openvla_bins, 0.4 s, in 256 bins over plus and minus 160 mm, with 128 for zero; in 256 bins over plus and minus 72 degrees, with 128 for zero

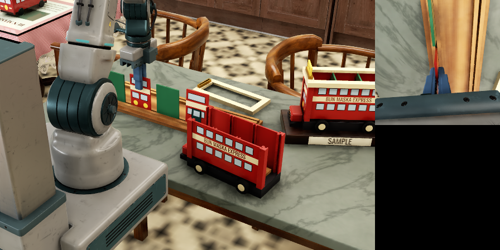R -130 -112 1503, -1 86 52, 51 -44 74, 3. Base. Camera 774, 1 -86 -52

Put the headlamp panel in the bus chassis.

132 74 92 128 134 132 0 128 128 128
